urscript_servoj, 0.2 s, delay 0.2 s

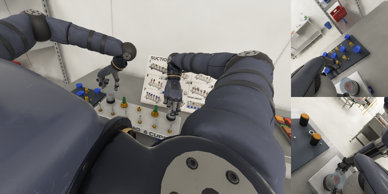R joints 99 24 -113 69 121 -108 -154, 519 -198 113, 0 0 -100, -96 -27 0, 35, tips 14 21 124, 23 71 125, 6 71 125, -10 43 56, -22 42 51. L joints 103 17 -108 89 89 -111 158, 529 135 147, 0 0 -100, 0 -100 0, 52, tips 15 -13 124, 24 -80 125, 6 -80 125, -10 -40 66, -21 -39 60. Torso joints 705. Base. Camera 20 -189 489, 81 21 -55, 30 -95 8
servoj([1.7205, 0.4116, -1.9783, 1.2008, 2.1127, -1.8838, -2.6795]) # right
rq_move(161) # right
set_thumb([0.014, 0.021, 0.124]) # right
set_index([0.023, 0.071, 0.125]) # right
set_middle([0.006, 0.071, 0.125]) # right
set_ring([-0.010, 0.043, 0.056]) # right
set_little([-0.022, 0.042, 0.051]) # right
servoj([1.7923, 0.3004, -1.8860, 1.5557, 1.5545, -1.9308, 2.7523]) # left
rq_move(118) # left
set_thumb([0.015, -0.013, 0.124]) # left
set_index([0.024, -0.080, 0.125]) # left
set_middle([0.006, -0.080, 0.125]) # left
set_ring([-0.010, -0.040, 0.066]) # left
set_little([-0.021, -0.039, 0.060]) # left
set_torso([0.705])
set_base([0.000, 0.000, 0.0000])

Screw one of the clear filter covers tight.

servoj([1.7112, 0.4094, -1.9783, 1.1952, 2.1067, -1.8777, -2.6828]) # right
rq_move(201) # right
set_thumb([0.016, 0.041, 0.120]) # right
set_index([0.023, 0.062, 0.123]) # right
set_middle([0.005, 0.061, 0.122]) # right
set_ring([-0.011, 0.043, 0.056]) # right
set_little([-0.021, 0.041, 0.052]) # right
servoj([1.7917, 0.2994, -1.8862, 1.5532, 1.5543, -1.9307, 2.7508]) # left
set_index([0.024, -0.080, 0.126]) # left
set_ring([-0.010, -0.040, 0.067]) # left
set_little([-0.022, -0.039, 0.060]) # left
set_base([0.000, 0.000, 0.0003])
